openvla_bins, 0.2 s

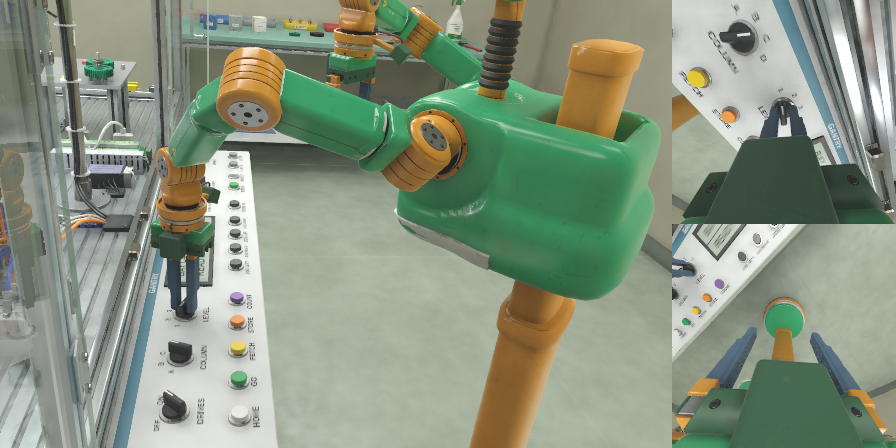R 16 -146 985, -9 90 44, 58 -31 75, 80. L -235 121 904, -9 89 44, -97 -18 16, 15. Camera 1314, 9 -89 -44

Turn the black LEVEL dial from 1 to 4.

128 128 128 128 128 128 255 129 128 128 128 128 128 47
